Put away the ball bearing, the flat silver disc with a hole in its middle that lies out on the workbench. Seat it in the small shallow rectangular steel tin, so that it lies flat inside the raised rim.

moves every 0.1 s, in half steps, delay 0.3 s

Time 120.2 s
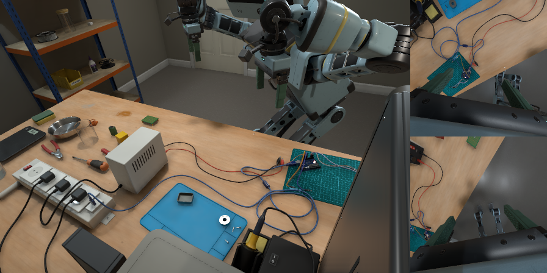C538 R482590498500600500475500597110e494570566 L538592404500600500475500597110e611564398

hold
L498502496
L494504492500500500497e500492504
L487510484e498486508
L481516476498500501493e494482510
L475524466499498503500e489488506
L470526457499498503495
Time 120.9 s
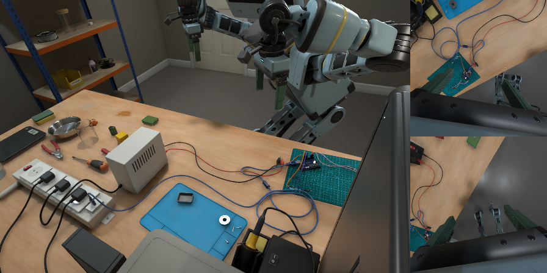C538 R482590498500600500475500597110e494570566 L537593402500600500475500597107e610563398

L465532451
L459538447499500503494
L457542444499498503500
L457544439499498503494
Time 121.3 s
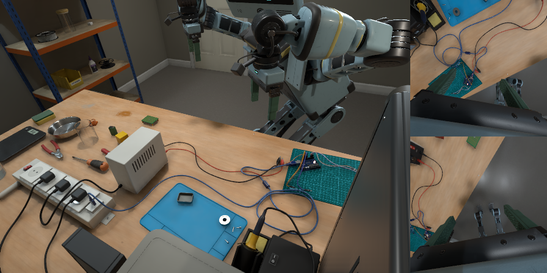C538 R482590498500600500475500597110e494570566 L533597396499600500474500597098e608561399

L456546438497498504500
L455548440498498505493
L458548443498498505500
L459552445497498504493
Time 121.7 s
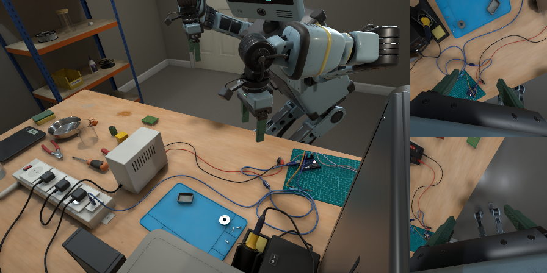C538 R482590498500600500475500597110e494570566 L523606383498600500473500596086e600562397

L461554448497498504500
L460554451498498505494
L462552454498498505500
L466554457497498504494
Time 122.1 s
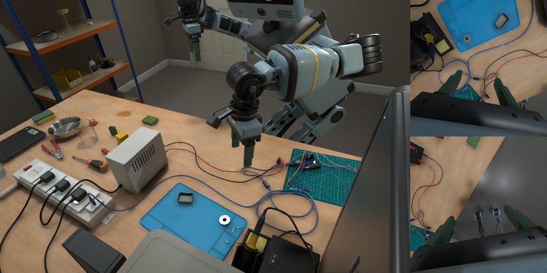C538 R482590498500600500475500597110e494570566 L513618369495600498472500596072e590565396

L470552461497498504500
L477550465500498504495
L480548470500498504500
L481546474497498504496
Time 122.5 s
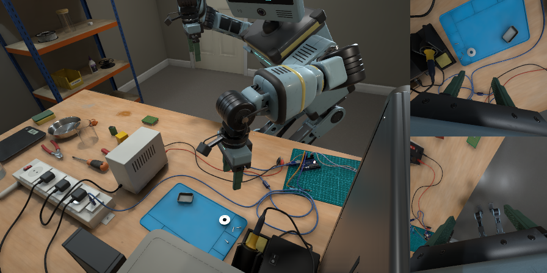C538 R482590498500600500475500597110e494570566 L506630359493600497470500596060e580570395

L484542479
L487538484499500503500
L491534487499500503500
L494526489499498503497
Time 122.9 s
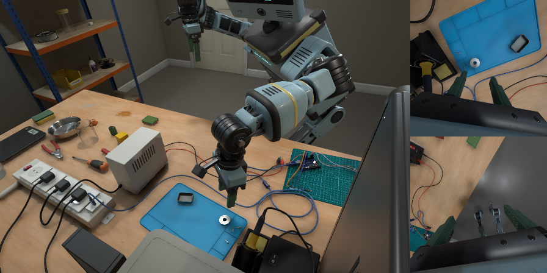C538 R482590498500600500475500597110e494570566 L501641353490599497469500595051e573576394

L495518491
L496512493
hold
L499502498
